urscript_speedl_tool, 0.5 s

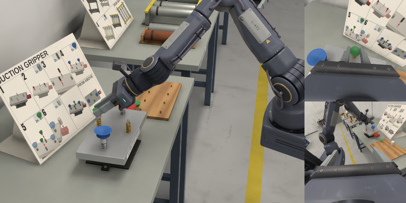R 351 631 1832, -43 27 -86, -85 20 49, 110. L -161 798 1362, -79 61 -1, -1 0 100, 30. Camera 951, 0 49 87, 100 -1 0

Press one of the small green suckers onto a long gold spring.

speedl(in_tool([0.000, -0.001, 0.000, 0.00, 0.00, 0.00]), a=5) # right
rq_move(0) # right
speedl(in_tool([0.004, 0.001, -0.005, 0.00, -0.02, 0.00]), a=5) # left
rq_move(213) # left
